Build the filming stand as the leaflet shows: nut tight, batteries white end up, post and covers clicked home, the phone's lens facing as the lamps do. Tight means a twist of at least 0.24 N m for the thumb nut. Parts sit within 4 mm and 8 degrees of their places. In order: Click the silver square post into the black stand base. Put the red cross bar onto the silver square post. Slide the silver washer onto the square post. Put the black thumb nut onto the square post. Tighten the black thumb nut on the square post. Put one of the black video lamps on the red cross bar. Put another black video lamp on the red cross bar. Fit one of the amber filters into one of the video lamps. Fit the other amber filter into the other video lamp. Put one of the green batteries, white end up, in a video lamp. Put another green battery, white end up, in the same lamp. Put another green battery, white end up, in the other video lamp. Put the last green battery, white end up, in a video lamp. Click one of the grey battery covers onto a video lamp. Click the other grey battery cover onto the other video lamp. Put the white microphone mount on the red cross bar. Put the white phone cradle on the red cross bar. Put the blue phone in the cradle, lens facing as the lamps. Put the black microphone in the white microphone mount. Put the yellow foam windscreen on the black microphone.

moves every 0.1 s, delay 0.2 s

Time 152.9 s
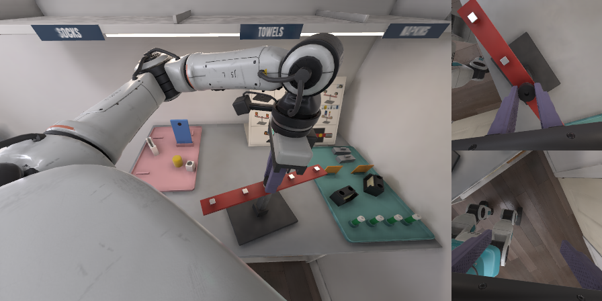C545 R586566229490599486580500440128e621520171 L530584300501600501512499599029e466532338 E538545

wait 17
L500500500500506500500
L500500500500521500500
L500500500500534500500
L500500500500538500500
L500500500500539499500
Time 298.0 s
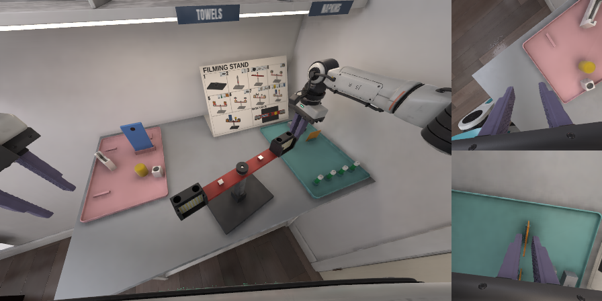C548 R573611365500600501465499594019e600538295 L414578281500600501512499599045e365533230 E497548

R500500500500500500496
hold
hold
R500500500500500500497
hold
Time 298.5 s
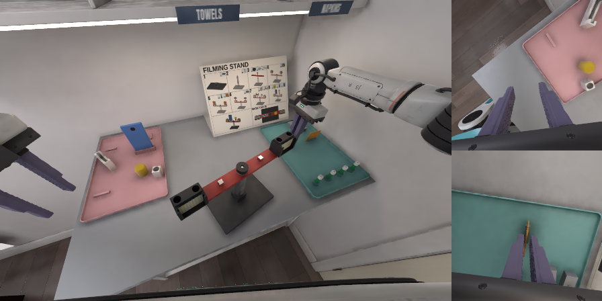C548 R573611365500600501465499594008e600538295 L414578281500600501512499599045e365533230 E497548

R500500500500500500497
hold
hold
R500500500500500500504
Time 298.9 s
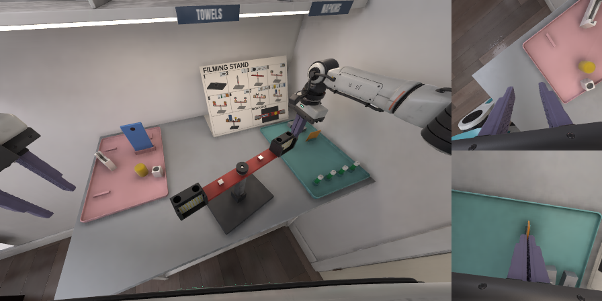C548 R573611365500600501465499594002e600538295 L414578281500600501512499599045e365533230 E497548

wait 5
R500493500
R499485500
R499479500
R498477499e501486498
R498478496
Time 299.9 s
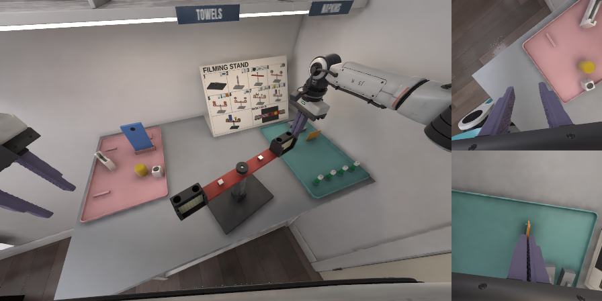C548 R573606365500600501465499594002e600537295 L414578281500600501512499599045e365533230 E497548

R499479494
R498481493
R498484493
R499491496
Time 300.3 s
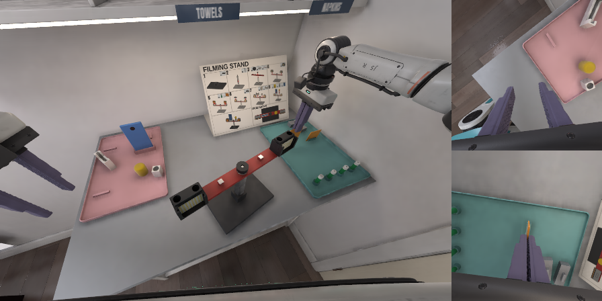C548 R573596363500600501465499594002e602531294 L414578281500600501512499599045e365533230 E497548

hold
hold
hold
hold
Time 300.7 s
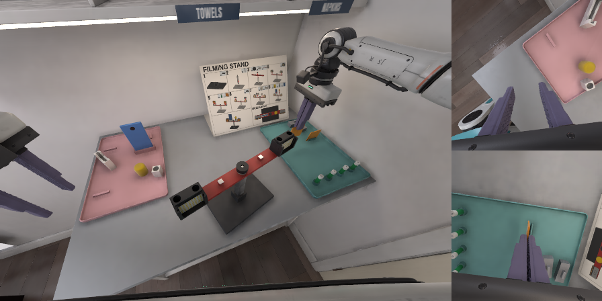C548 R572593361500600501465499594002e603529293 L414578281500600501512499599045e365533230 E497548

R495490498500499500500
R491480497
R489475495500499500500
R489475493500498500500
R490474492500498500500
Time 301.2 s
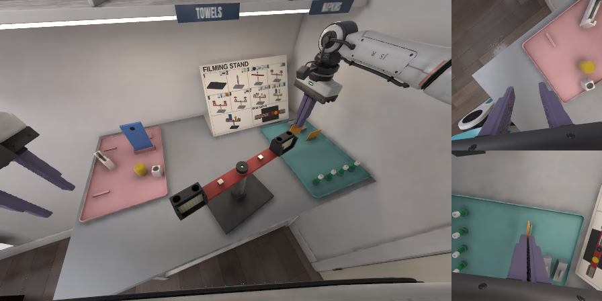C548 R570588361500600501464499593002e602527293 L414578281500600501512499599045e365533230 E497548

R490474492500498500500
R487475491499498500500
R485477490499498500500
R483481488500498500500
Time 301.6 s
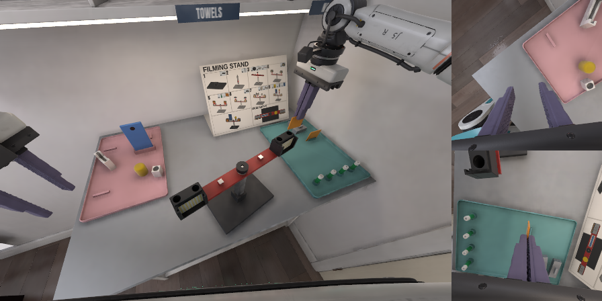C548 R566577357500600501462499592002e602522293 L414578281500600501512499599045e365533230 E497548

R482484486500498501500
R480487485500498501500
R478489485499498500500
R475490483499497500500
